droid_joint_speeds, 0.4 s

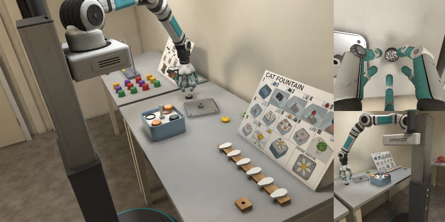R joints -29 79 65 0 37 8, 605 310 74, -1 -1 -100, 93 37 -1, 59, tips 0 -38 146, 36 -12 147, 22 30 147, -22 30 146, -35 -11 147. Torso joints 930. Base. Camera -122 -983 686, 36 82 -45, 87 -46 -14

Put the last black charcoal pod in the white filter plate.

[0.00, 0.13, -0.12, 0.01, -0.02, 0.00, 0.63, 0.000, 0.000, 0.000, 0.000, 0.000, 0.000, 0.000, 0.000, 0.000, 0.000, 0.000, 0.000, 0.000, 0.000, 0.000, 0.000, 0.000, 0.000, 0.000]
